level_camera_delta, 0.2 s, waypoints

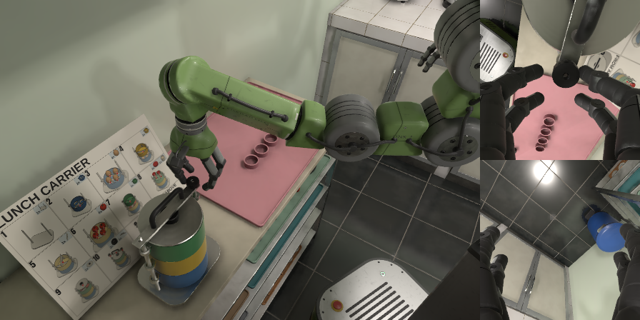R 690 658 1084, 0 100 0, -99 0 -12, 126, tips 18 -74 147, 18 74 147, -18 74 147, -18 -74 147. L -93 614 541, 0 100 0, -94 0 33, 37, tips 18 27 146, 18 -26 146, -18 -27 147, -18 26 147. Base. Camera 859, 0 72 69, 100 0 0

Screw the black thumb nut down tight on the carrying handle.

Ri500500500m500500500r500500500 L499500501500500500499t501500500i500500500m500500500r500500500 B500500500
